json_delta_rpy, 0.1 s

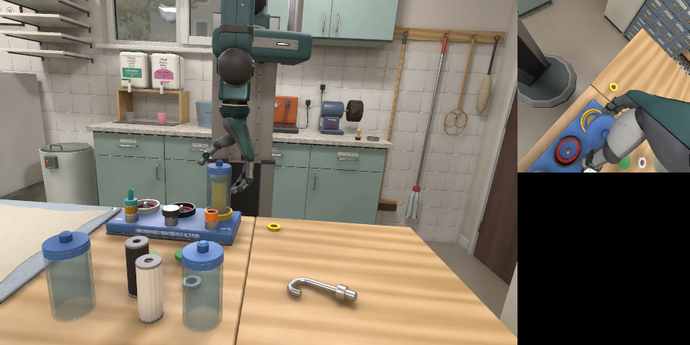R 447 -65 132, -10 -59 -80, 13 79 -60, 81, tips 14 0 124, 22 95 125, 4 96 125. Base. Camera 1137 -35 325, -96 9 -26, 7 100 5

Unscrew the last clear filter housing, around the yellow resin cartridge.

{"arm": {"position": {"x": 0.6, "y": -0.1, "z": 2.2}, "rotation": {"roll": 0.4, "pitch": -1.7, "yaw": -9.8}, "grip": 0.87, "index": {"index_x": -0.2, "index_y": -1.7, "index_z": 0.1}}}
